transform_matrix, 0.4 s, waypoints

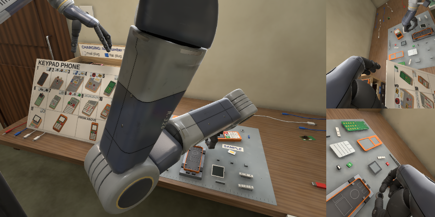R 381 -248 874, 1 0 -100, 94 34 1, 5, tips 18 32 107, 18 59 109, 6 44 65, -10 41 58, -22 41 53. L 429 196 1153, 0 0 -100, -42 91 0, 96, tips 15 12 123, 21 -106 124, 4 -106 125, -13 -107 122, -28 -104 102. Base. Camera -141 -245 1294, 83 25 -49, 29 -96 1
right matrix: -0.343 0.939 0.006 0.381 0.939 0.343 -0.001 -0.248 -0.003 0.005 -1.000 0.874; gripper: 0.005; thumb: 0.018 0.032 0.107; index: 0.018 0.059 0.109; middle: 0.006 0.044 0.065; ring: -0.010 0.041 0.058; little: -0.022 0.041 0.053
left matrix: -0.906 -0.423 -0.001 0.429 -0.423 0.906 -0.002 0.196 0.002 -0.002 -1.000 1.153; gripper: 0.096; thumb: 0.015 0.012 0.123; index: 0.021 -0.106 0.124; middle: 0.004 -0.106 0.125; ring: -0.013 -0.107 0.122; little: -0.028 -0.104 0.102
base: 0.000 0.000 0.000

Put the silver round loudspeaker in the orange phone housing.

right matrix: -0.345 0.938 0.002 0.357 0.938 0.345 0.000 -0.211 -0.001 0.001 -1.000 0.851; gripper: 0.000; thumb: 0.018 0.034 0.105; index: 0.019 0.054 0.106; middle: 0.006 0.044 0.066; little: -0.021 0.040 0.054
left matrix: -0.906 -0.424 0.004 0.429 -0.424 0.906 0.001 0.196 -0.004 0.000 -1.000 1.153
